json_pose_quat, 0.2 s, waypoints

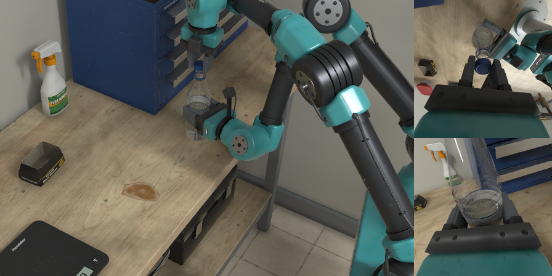R 646 -132 113, 90 -44 1, -44 -90 1, 60. L 641 -126 263, 0 0 -100, -99 11 0, 30. Camera 249 1160 1172, 20 -73 -65, -95 -32 6
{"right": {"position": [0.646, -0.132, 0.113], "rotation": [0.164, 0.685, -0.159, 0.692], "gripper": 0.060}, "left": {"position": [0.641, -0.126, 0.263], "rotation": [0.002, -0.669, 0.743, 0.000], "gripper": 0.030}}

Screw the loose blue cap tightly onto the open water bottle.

{"right": {"position": [0.646, -0.133, 0.113], "gripper": 0.055}, "left": {"position": [0.641, -0.129, 0.256], "rotation": [0.002, -0.675, 0.738, 0.000], "gripper": 0.023}}
